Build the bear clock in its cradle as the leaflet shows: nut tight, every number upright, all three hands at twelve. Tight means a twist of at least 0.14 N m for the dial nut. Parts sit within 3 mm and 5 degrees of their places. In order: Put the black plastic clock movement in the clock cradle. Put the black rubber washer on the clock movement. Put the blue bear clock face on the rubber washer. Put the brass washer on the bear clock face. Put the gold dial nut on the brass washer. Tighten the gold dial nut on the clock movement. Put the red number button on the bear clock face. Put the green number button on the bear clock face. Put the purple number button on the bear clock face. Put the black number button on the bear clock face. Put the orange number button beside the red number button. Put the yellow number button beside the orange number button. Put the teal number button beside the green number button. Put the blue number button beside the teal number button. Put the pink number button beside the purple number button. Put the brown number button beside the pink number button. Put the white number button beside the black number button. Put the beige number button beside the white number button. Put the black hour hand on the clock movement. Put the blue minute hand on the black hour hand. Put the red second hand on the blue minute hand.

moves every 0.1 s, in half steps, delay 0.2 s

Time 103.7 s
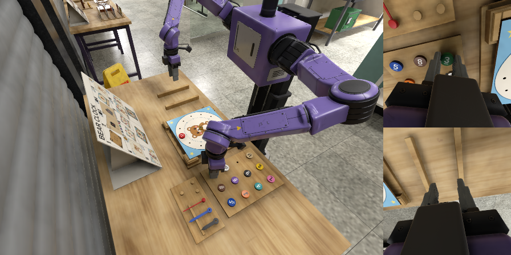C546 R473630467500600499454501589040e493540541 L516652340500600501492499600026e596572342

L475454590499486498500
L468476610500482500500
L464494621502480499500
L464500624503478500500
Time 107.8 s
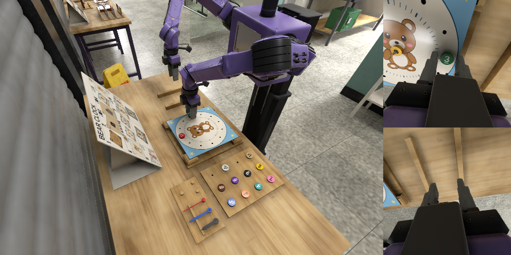C546 R473630467500600499454501589040e493540541 L495648416500600501453499588037e547553364

L549476404500502500500e591506434
L558490386e607518431
L561498375e617530433
L560502374499504498500e622540439
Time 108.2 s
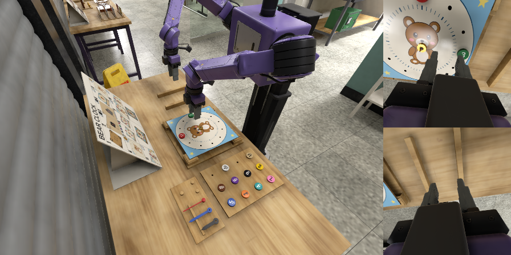C546 R473630467500600499454501589040e493540541 L501642405500600501453499588037e557551357

L560502374e623548449
L561502373e626558459
L563500371499502498500e625568471
L564500373499502498500e626584481
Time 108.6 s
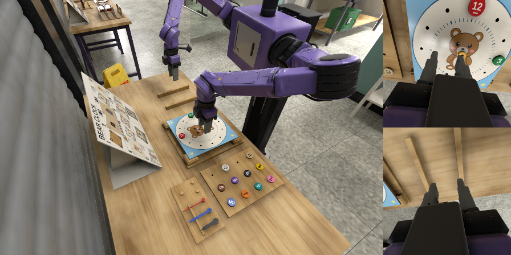C546 R473630467500600499454501589040e493540541 L511641384500600502455498589037e578557346

L564502376499504498500
L563504377
L563504374
L564508373497502497500
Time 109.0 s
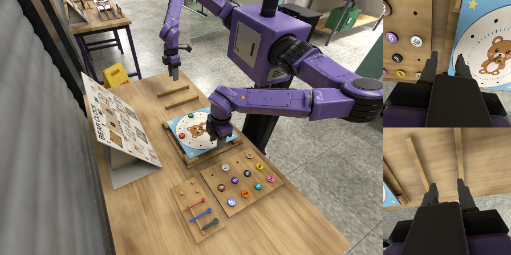C546 R473630467500600499454501589040e493540541 L522641362499600502456498590037e600571342

L561520384
L551536400499502498500
L536552432499502498500
L521558458
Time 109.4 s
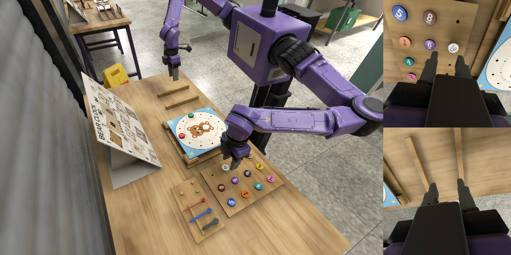C546 R473629467500600499454501589040e493540541 L532643342499600502457498590037e615588345

L511544480
hold
hold
hold
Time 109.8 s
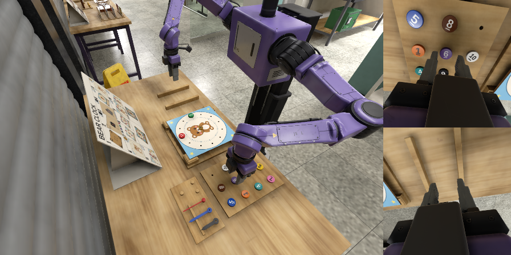C546 R473630467500600499454501589040e493540541 L536651334500600502458498591037e618592347

L500500500
hold
L500506500
L499516498500498500500
L499524498500496500500
L499528498
